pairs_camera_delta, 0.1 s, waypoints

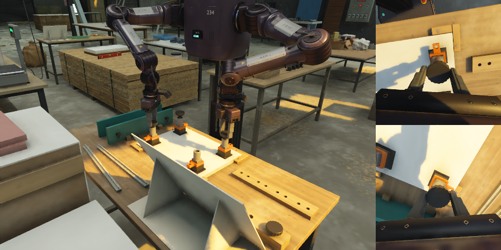R -167 -15 1218, -1 91 42, -30 39 -87, 46. L 163 34 1122, -1 91 42, 48 37 -79, 46. Base. Camera 625, 1 -91 -42

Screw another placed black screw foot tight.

R: position x=+1 y=+0 z=+0 rotation rx=-0.2 ry=+26.4 rz=+12.1 grip=-6 | L: position x=+0 y=+0 z=+0 rotation rx=-0.3 ry=+26.1 rz=+12.0 grip=-6 | base forward=+0 left=+0 turn_left=+0.0
